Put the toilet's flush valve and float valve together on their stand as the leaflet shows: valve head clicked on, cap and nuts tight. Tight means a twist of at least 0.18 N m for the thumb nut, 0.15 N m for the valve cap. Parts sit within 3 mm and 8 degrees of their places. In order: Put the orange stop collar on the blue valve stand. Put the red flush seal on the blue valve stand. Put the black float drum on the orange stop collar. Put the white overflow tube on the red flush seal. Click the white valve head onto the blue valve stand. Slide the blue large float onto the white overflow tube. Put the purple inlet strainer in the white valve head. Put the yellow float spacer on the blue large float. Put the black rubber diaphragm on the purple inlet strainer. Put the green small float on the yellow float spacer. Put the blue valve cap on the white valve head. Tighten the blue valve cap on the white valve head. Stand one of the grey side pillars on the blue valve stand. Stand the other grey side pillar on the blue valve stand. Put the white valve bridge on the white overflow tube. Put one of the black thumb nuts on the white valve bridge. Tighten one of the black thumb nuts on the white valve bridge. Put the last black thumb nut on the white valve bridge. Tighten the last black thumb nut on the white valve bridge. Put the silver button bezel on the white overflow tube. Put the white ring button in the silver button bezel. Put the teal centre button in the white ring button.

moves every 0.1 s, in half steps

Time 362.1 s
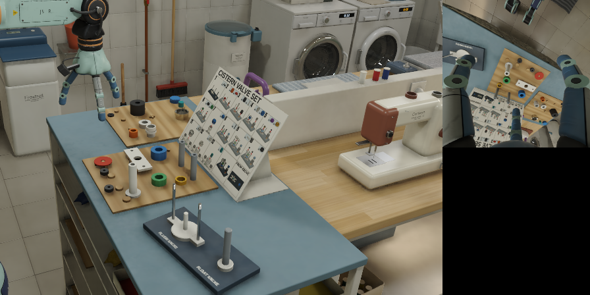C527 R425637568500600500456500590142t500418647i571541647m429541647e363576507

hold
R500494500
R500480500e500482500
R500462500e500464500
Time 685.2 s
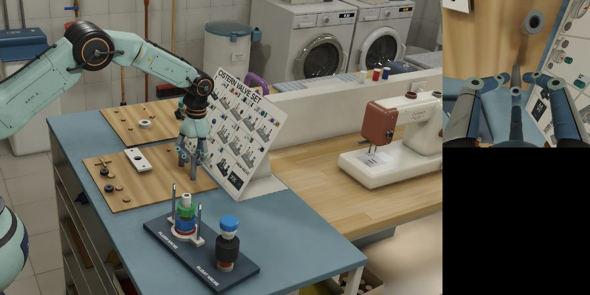C527 R491698607500600499598501518026t500479646i519511646m482511646e425598565

R500520500t500499501i500500501m499500501
R500516500t500503499i497498499m503498499
R500514502t500498500i502501501m498501501
R500510500t500499501m498501501
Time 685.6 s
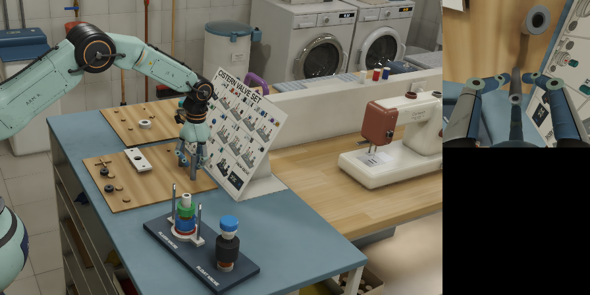C527 R491701607500600499598501518024t500479646i518510646m483510646e426599566

R500506500t500498501i502501501
hold
hold
Rt500505500i496498500m504498500
hold
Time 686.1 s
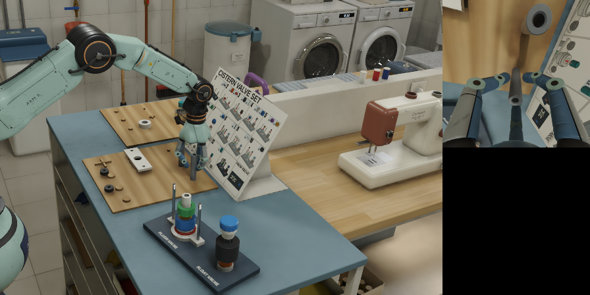C527 R491702607500600499598500518023t500481647i517510646m483510647e426600566

Rt500505500i496498500m504498500
Rt500505500i496498500m504497500
Rt500505500i496498500m504497500
Rt500500499i496497500m500500499
Rt500503499i498498499m504497498
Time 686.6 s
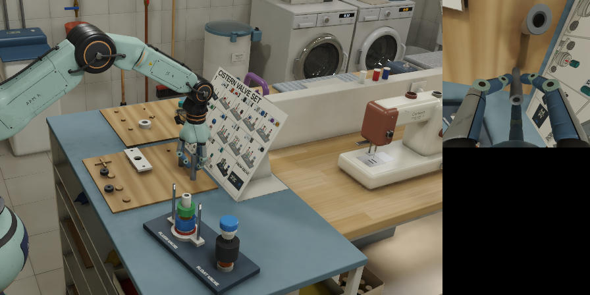C527 R491702607500600499598500518016t500485647i514508647m485509647e426600566

Rt500507497i494496496m508495496
Rm509495496
Ri494496496
Rt500506497
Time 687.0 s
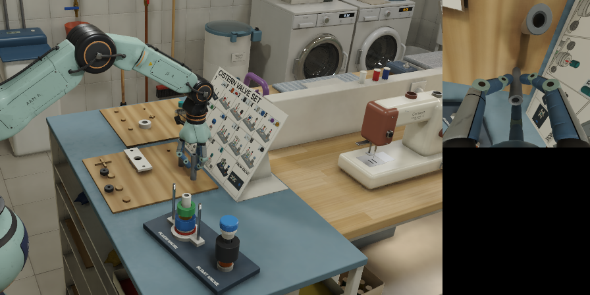C527 R491702607500600499598500518015t500485647i513508646m486508647e426600566

hold
Ri494497497
Rt500507497i493496497m508494496
R500496500m509494495
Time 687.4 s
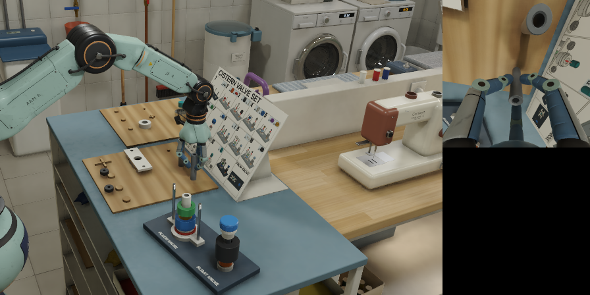C527 R491702607500600499598500518014t500485647i513508646m486509647e426600566

R498490500
R498482500i492496496
R500476500
R500468500
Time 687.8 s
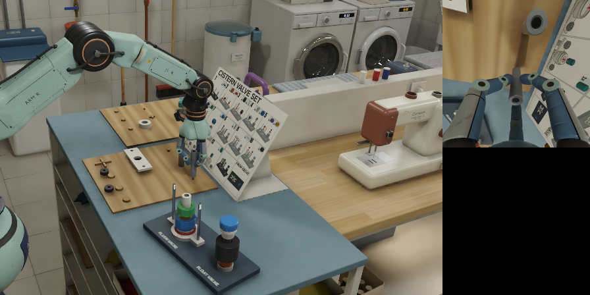C527 R491698607500600499598500518014t500485647i513508646m486508646e425598565

R498462500
R499454494
R501450484
R504448468
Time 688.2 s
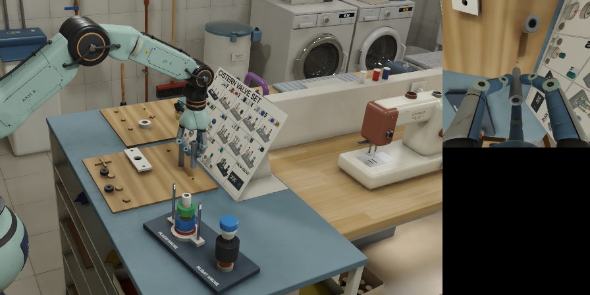C527 R490689606500600499598500518014t500485647i513508646m486508646e422594563

R507448456
R507446446
R505448444
R506446440
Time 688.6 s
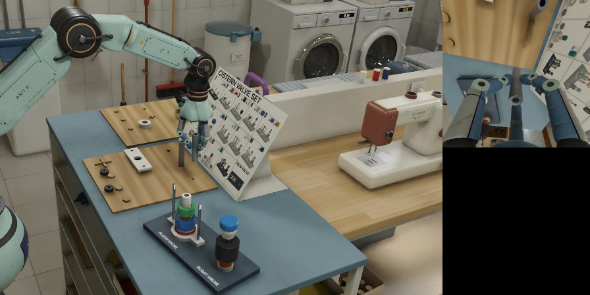C527 R492677595500600500598500518014t500485647i513508646m486508646e419586556

R506446438m508493495
R508448438
R508454438
R511462435
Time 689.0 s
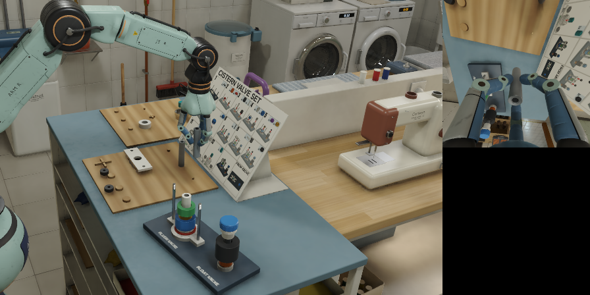C527 R493667583500600500598500518014t500485647i513508646m486508646e416580548

R512472429
R511478425
R507484424
R507492426
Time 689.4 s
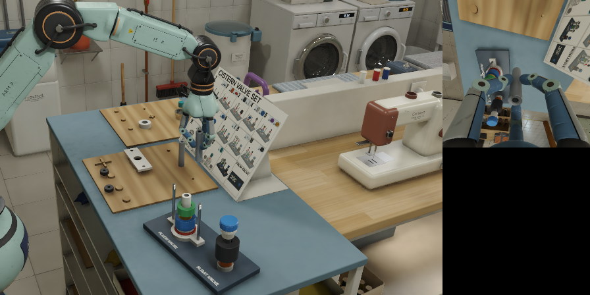C527 R495661567500600500598500518014t500485647i513508646m486508646e414577542

R507498424
R507502424
R507502422
R507500426i494495497m509495496
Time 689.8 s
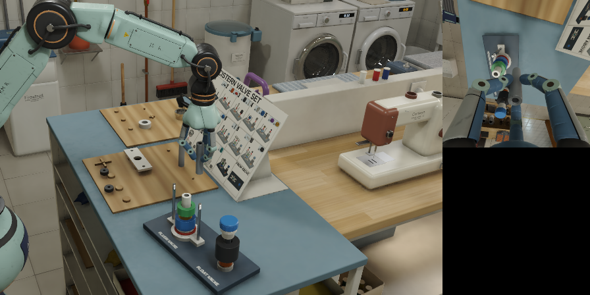C527 R496661548500600500598500518014t500485647i513508646m486508646e413575535

R505496434
R504496440
R503498444
R502500449
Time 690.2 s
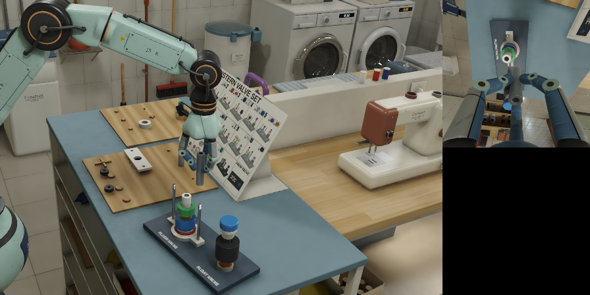C527 R497660535500600500598500518014t500485647i513507646m486508647e413575530

R502502458
R505508464
R506514471
R502516480
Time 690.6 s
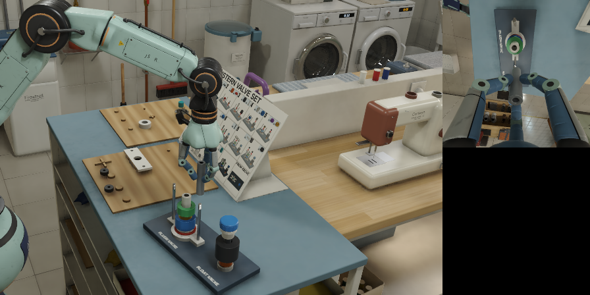C527 R498662526500600500598500518014t500485647i513507646m486508647e414575527

R500514490t500508496i492496496m508493496
R501510494
R501508496
hold
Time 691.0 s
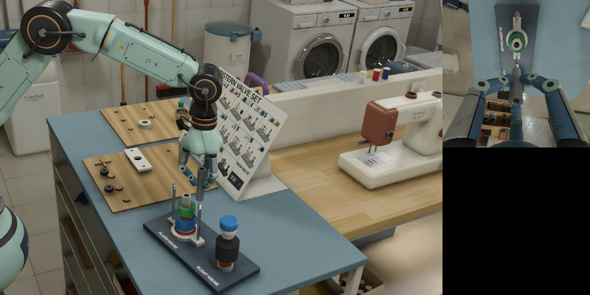C527 R498664525500600499598500518014t500486646i513508646m486508647e415576527

hold
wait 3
R500502500
R500506502
R500508502498500498500
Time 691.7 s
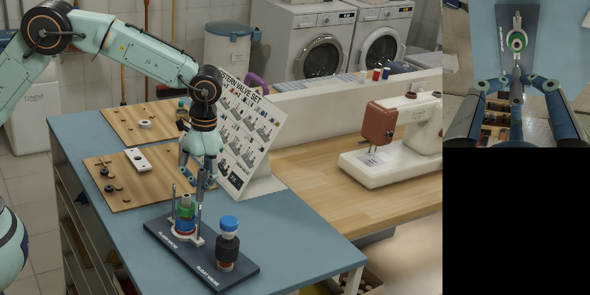C527 R498665525500600499598500518014t500486646i513508646m486508647e415576527

R500506502
R500506502498500500500
R500506502t500507497i493495497m510494495
R502504502
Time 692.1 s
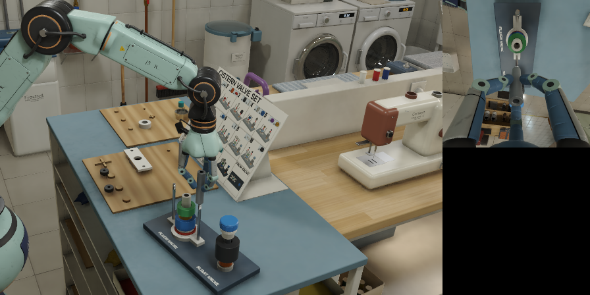C527 R497667525500600498598500518014t500486646i513508646m486508647e415576527

hold
hold
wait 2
R500502500
hold
